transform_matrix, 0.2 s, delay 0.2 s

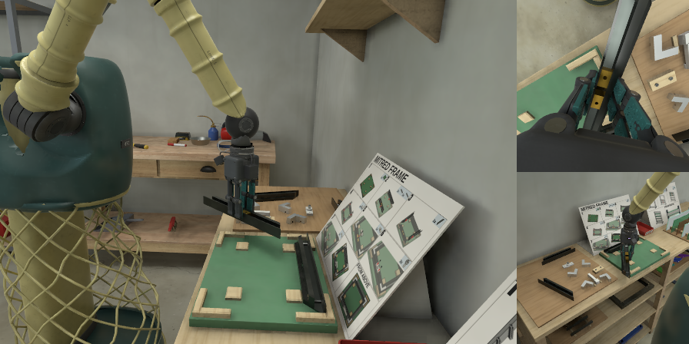R 654 -232 968, 0 0 -100, 62 79 0, 29. Camera 814 -1078 1294, -13 96 -25, 99 14 3
matrix: -0.785 0.619 0.001 0.654 0.619 0.785 0.003 -0.232 0.001 0.003 -1.000 0.968; gripper: 0.029

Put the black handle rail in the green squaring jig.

matrix: -0.318 0.948 0.002 0.645 0.948 0.318 0.001 -0.333 0.000 0.002 -1.000 0.968; gripper: 0.020
